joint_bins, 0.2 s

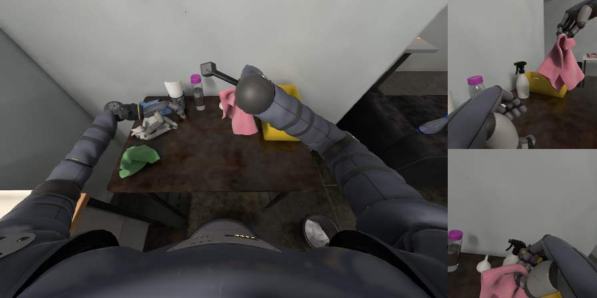R joints 59 19 -56 124 6 -111 84, 542 -50 991, 46 17 -87, 84 -39 37, 5, tips 15 40 122, 21 60 125, 4 59 124, -12 56 122, -27 58 109. L joints 33 42 -28 78 115 -63 -37, 562 193 827, -15 -68 -71, -71 58 -41, 40, tips 15 -19 124, 21 -75 126, 4 -75 126, -13 -75 121, -27 -77 109. Torso joints 602. Base. Head 0 57. Camera 120 0 1300, 54 0 -84, 0 -100 0

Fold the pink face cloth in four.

141 129 121 121 144 118 154 0 128 129 128 128 127 128 128 128 128 128 128 128 128 127 128 126 123 127 129 131 136 144 117 128 128 128 128 127 128 128 127 128 128 127 128 128 127 128 128 128 128 128 128 128
